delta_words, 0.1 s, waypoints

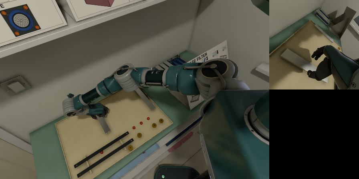R -268 748 447, 1 100 0, 84 -1 54, 46, tips 15 16 125, 24 77 126, 6 77 126, -10 41 66, -21 39 59. Base. Camera 1649, -5 76 65, 100 7 0

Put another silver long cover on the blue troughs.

R left 2 down 3 near 2 tipaway 0 close 1t500499500i500500500m500500500r500500500l499501499 B500500500
